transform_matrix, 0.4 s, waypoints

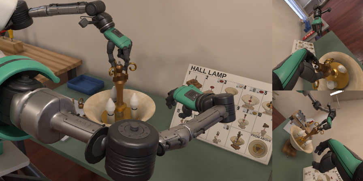R 491 -340 992, 34 47 -81, 0 87 50, 28, tips 15 25 124, 24 68 125, 6 69 125, -10 40 66, -21 39 60. L 490 -71 1062, -1 1 -100, -29 96 1, 19, tips 13 -23 125, 14 -69 125, 6 -45 63, -10 -43 56, -22 -42 51. Base. Camera -200 -813 1504, 64 61 -47, 69 -72 1
right matrix: -0.939 0.001 0.345 0.491 0.174 0.865 0.471 -0.340 -0.298 0.502 -0.812 0.992; gripper: 0.028; thumb: 0.015 0.025 0.124; index: 0.024 0.068 0.125; middle: 0.006 0.069 0.125; ring: -0.010 0.040 0.066; little: -0.021 0.039 0.060
left matrix: -0.956 -0.293 -0.009 0.490 -0.293 0.956 0.006 -0.071 0.007 0.008 -1.000 1.062; gripper: 0.019; thumb: 0.013 -0.023 0.125; index: 0.014 -0.069 0.125; middle: 0.006 -0.045 0.063; ring: -0.010 -0.043 0.056; little: -0.022 -0.042 0.051
base: 0.000 0.000 0.000

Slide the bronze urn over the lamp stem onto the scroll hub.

right matrix: -0.939 0.001 0.345 0.490 0.174 0.865 0.471 -0.340 -0.298 0.502 -0.812 0.992; index: 0.024 0.067 0.125
left matrix: -0.956 -0.294 -0.009 0.490 -0.294 0.956 0.006 -0.071 0.007 0.008 -1.000 1.079; gripper: 0.024; thumb: 0.013 -0.020 0.125; index: 0.015 -0.072 0.125; middle: 0.006 -0.045 0.065; ring: -0.010 -0.042 0.057; little: -0.022 -0.041 0.052
